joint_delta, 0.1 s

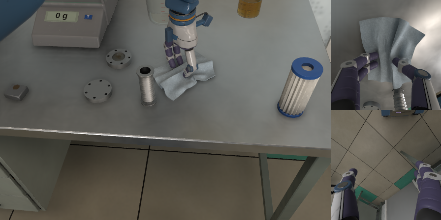R joints 117 0 66 0 -50 -90, 658 -225 92, 0 0 -100, 0 100 0, 126, tips 0 -75 146, 12 74 147, -12 74 147. L joints 103 21 51 -6 -51 64, 646 422 17, 0 1 -100, -17 -99 -1, 31, tips 0 23 145, 12 -24 146, -12 -25 146. Torso joints 783. Camera 252 -32 565, 38 52 -77, 78 -63 -4

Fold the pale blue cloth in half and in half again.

R498500497500498500500 L496500496503498498502t500501500i500499501m500500500
